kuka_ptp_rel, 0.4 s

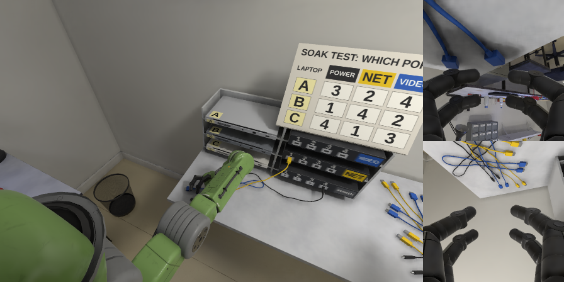R joints 47 6 55 93 72 -136 -51, 498 -519 1110, 70 -26 -66, 34 94 0, 45, tips 18 -30 146, 18 31 146, -18 31 146, -18 -31 147. L joints -8 1 78 9 34 -159 105, 450 274 842, -41 59 -70, -82 -57 0, 32, tips 18 24 131, 18 -24 130, -18 -24 131, -18 24 130. Torso joints 653. Base. Head 25 41. Camera 109 34 1508, 68 32 -66, 42 -91 0

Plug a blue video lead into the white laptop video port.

R: PTP_REL {A1 0.05, A2 -0.43, A3 1.25, A4 -0.87, A5 -0.02, A6 0.09, A7 -0.09}
R: GRIP(44.7)
L: PTP_REL {A1 -0.17, A2 5.31, A3 -8.47, A4 -1.71, A5 -0.59, A6 -1.54, A7 4.45}
L: GRIP(32.6)
SET_torso({t1 -2.0})
